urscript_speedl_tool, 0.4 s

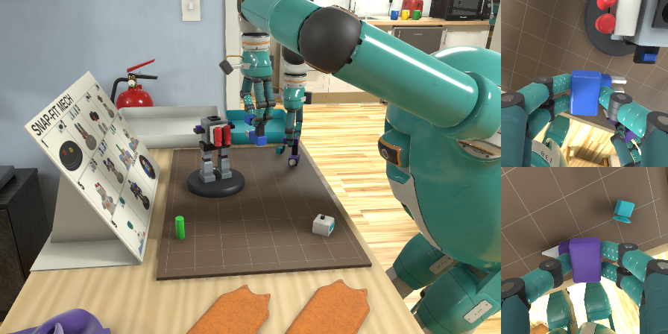R 116 397 1085, 0 100 0, 25 0 97, 22, tips 0 -18 145, 12 20 146, -12 20 146. L 14 283 915, 2 100 -1, -46 2 89, 21, tips 0 20 145, 12 -18 146, -12 -18 146. Base. Camera 1302, 0 41 91, 100 -1 0

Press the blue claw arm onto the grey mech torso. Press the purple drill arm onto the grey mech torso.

speedl(in_tool([0.000, 0.000, 0.000, 0.00, 0.00, 0.00]), a=5) # right
rq_move(242) # right
set_thumb([0.000, 0.000, 0.000]) # right
set_index([0.000, 0.000, 0.000]) # right
set_middle([0.000, 0.000, 0.000]) # right
speedl(in_tool([0.011, 0.087, -0.010, 0.00, 0.00, 0.00]), a=5) # left
rq_move(241) # left
set_thumb([0.000, 0.000, 0.000]) # left
set_index([0.000, 0.000, 0.000]) # left
set_middle([0.000, 0.000, 0.000]) # left
set_base([0.000, 0.000, 0.000])
